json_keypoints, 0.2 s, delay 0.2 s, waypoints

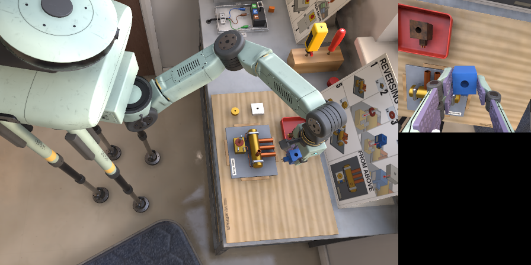R 750 -65 140, 0 0 -100, 40 -92 0, 36. Base. Camera 510 -438 1053, -7 39 -92, 98 17 0
{"arm": {"points": [750.3, -65.0, 260.3, 739.1, -39.5, 140.3, 761.5, -90.5, 140.3]}, "base": [0.0, 0.0, 0.000]}

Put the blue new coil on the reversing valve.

{"arm": {"points": [716.2, -55.7, 274.6, 700.2, -36.9, 154.6, 731.2, -74.8, 154.5]}, "base": [-0.5, -0.2, 0.000]}
